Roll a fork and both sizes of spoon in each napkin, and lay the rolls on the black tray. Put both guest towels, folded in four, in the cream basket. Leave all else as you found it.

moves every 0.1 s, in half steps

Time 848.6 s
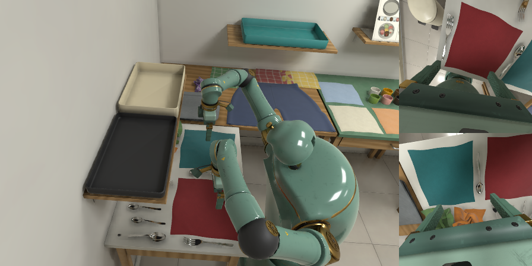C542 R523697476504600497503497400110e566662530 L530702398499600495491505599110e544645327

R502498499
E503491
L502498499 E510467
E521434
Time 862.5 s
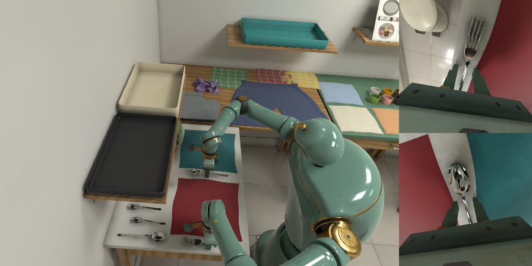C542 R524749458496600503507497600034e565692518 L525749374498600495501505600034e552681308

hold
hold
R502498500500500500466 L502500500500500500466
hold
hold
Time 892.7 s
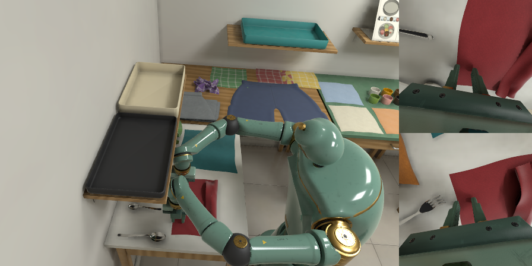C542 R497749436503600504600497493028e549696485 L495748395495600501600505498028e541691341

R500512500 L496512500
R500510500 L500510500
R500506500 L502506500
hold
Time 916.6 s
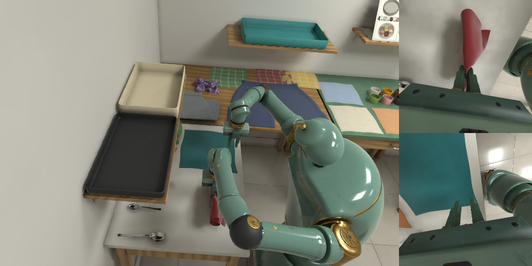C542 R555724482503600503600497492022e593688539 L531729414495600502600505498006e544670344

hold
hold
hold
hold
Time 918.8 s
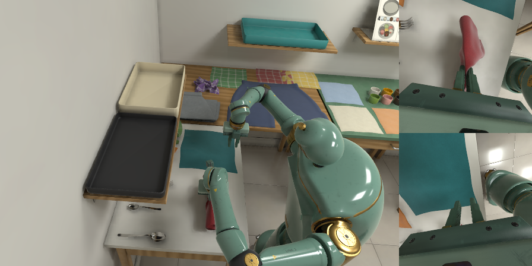C542 R555724482503600503600497492022e593688539 L528730414497593536600504500006e544684326

hold
hold
hold
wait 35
L502502502500500502500
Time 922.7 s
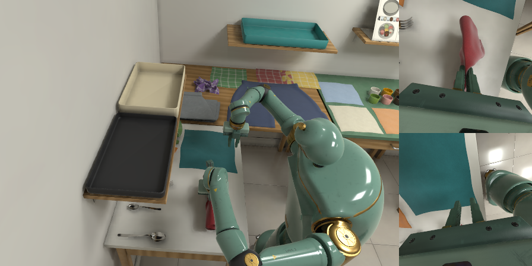C542 R555724482503600503600497492022e593688539 L528730414496593536600504500006e544684326

L502508502
L504514502500498502500
L506518502500498504500
L508518500500498506500
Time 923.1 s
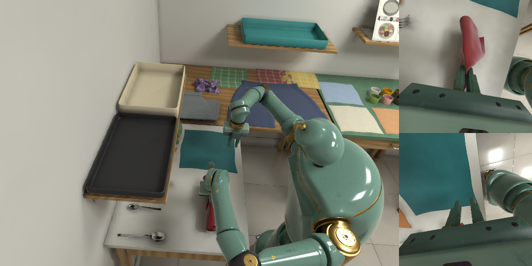C542 R555724482503600503600497492022e593688539 L528734414494593536600506501006e544686326

L510516497500498508500
L514512499500498508500
L518510499498498508500
L522512499499496510500
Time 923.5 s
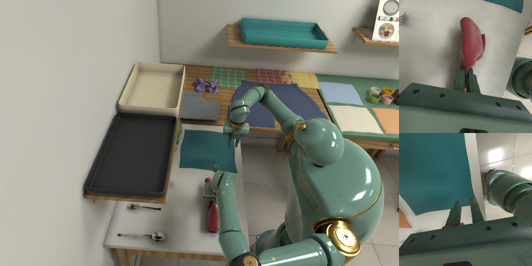C542 R555724482503600503600497492022e593688539 L531737414488593535599512503006e544686325

L522512499499496510500
L522512499499496510500
L522512499497498510500
L522512499497498510500
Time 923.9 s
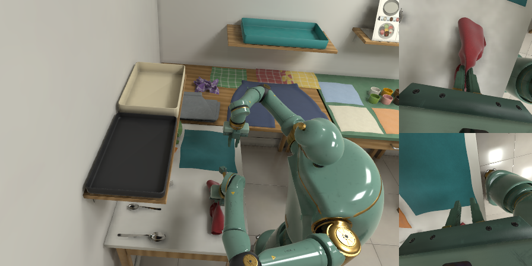C542 R555724482503600503600497492022e593688539 L536740414480592533598520505006e544686325

L522512499497496510500
L522512499495496510500
L522510497495496510500
L522512497493498510500
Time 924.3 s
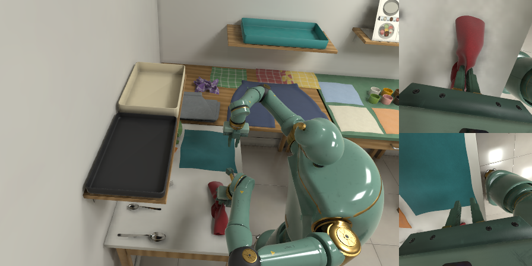C542 R555724482503600503600497492022e593688539 L541743414472591529596528507006e544684328

L518514497491498511500
L516516499489498513500
L516514501489498511500
L512510499491498509500
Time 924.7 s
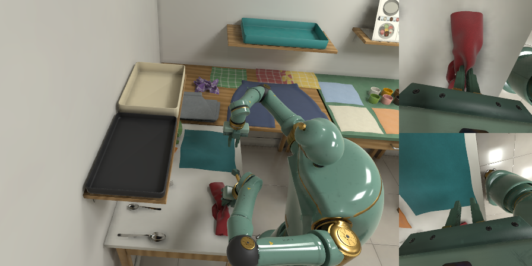C542 R555724482503600503600497492022e593688539 L544746414464591521593536506006e543681334

L508508498492498506500
L506504498
hold
hold
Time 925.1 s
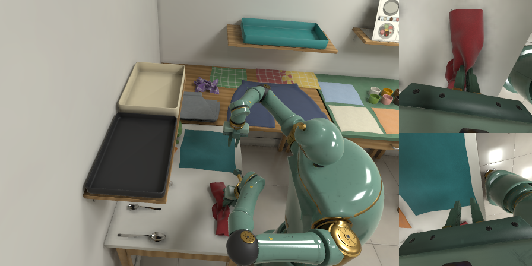C542 R555724482503600503600497492022e593688539 L545746414461590519592539506006e543680337

hold
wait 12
L500502500500502496500
L496502500500502492500
L494502502497502488500
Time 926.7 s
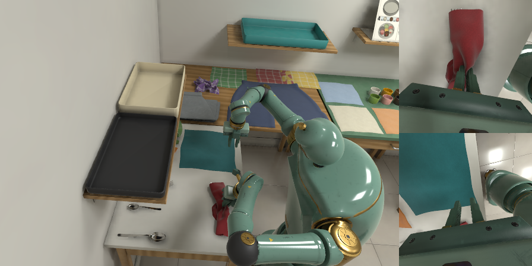C542 R555724482503600503600497492022e593688539 L544746414464591519593536505006e543680336

L490502505495502484500
L490502503495502482500
L490502501497504482500
L492502500497502486500
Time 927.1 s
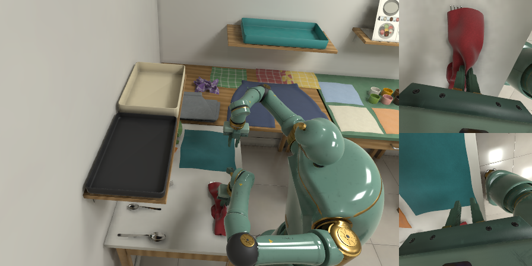C542 R555724482503600503600497492022e593688539 L542746414476596517597524502006e542681336

L494502500497502490500
L496502500
hold
hold
L500502500502500500534
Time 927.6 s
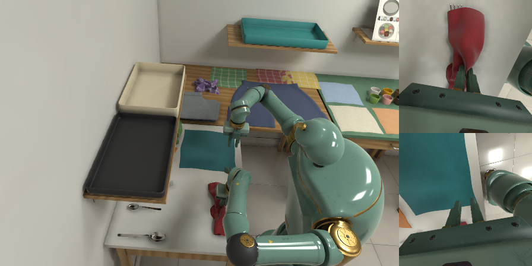C542 R555724482503600503600497492022e593688539 L541746414478596516598522501006e542681336

hold
hold
hold
hold
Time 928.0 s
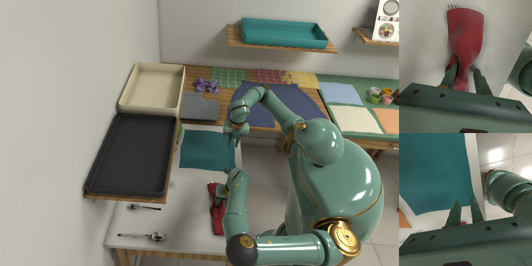C542 R555724482503600503600497492022e593688539 L541746414478596517598522501040e542682336

hold
hold
L500492498498500498500
L502484496496500496500
L502476496496500494500
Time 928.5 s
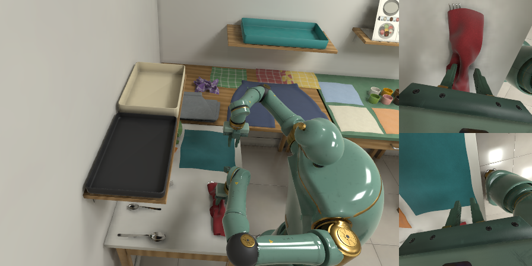C542 R555724482503600503600497492022e593688539 L541745414480597515598520501040e543681336

L500472496493500490500
L497468490493500490500
L495468482493500490500
L492470462491502491500
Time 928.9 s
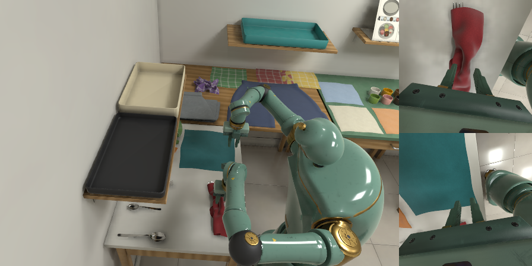C542 R555724482503600503600497492022e593688539 L540738411487599510599513500040e544676335

L487474445489502491500
L484478437489500491500
L486480439490500493500
L489484451492500495500
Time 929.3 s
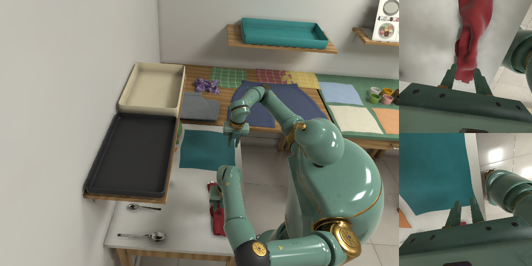C542 R555724482503600503600497492022e593688539 L537733398493600503600507498040e546673327

L492488464494500496500
L497494482
L500498494498500498500
hold
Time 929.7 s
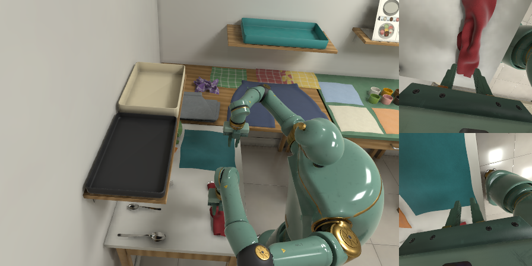C542 R555724482503600503600497492022e593688539 L536732395495600502600505498040e547672324

L502500500500500500500
L502500500
R502500496500500500540 L502500500500500500540
R495504484500498500540 L500500500500498500540
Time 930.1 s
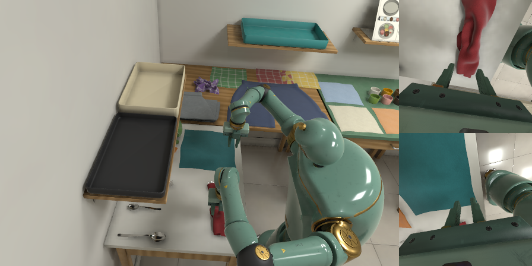C542 R555725481503600503600497493040e593688539 L536732395495600501600505498067e547672324

R488508467500498500540 L502502500500498500532
R478512441500496500529 L502502500500496500500
R469514422500494502500 L504502500500494500500
R465514414500494502500 L502502500500494500500
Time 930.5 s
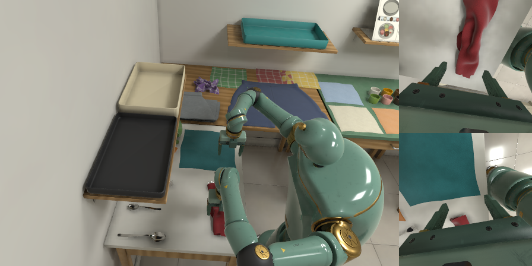C542 R549727468503600504600498496084e581689533 L537733395495600501600505502083e547672324

R465514414500494500500 L502502500500494500500
R469516414500494500500 L504502500500494500500
R471518412498494500500 L504504500502494502500
R472522410498496502500 L506508500
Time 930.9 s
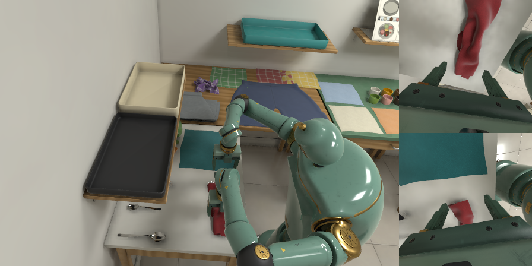C542 R543731449503600504600497500084e565690518 L537734395494600502600505506083e547672324

R473526412498496502500 L506514498500496500500
R473530418 L508522498
R476534427 L508528500
R483542449 L506534500
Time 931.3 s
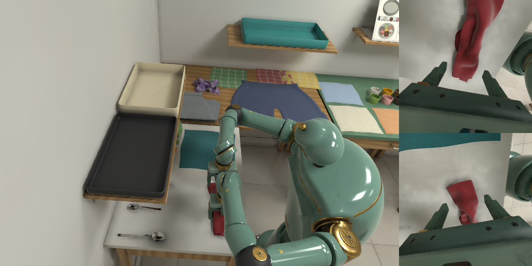C542 R537738433503600504600497501084e555694503 L538739395495600501600505507083e547674324

R488546471 L504536500
R495544488 L504536502
R500540498 L504534502
R500532502500500500500 L502528500
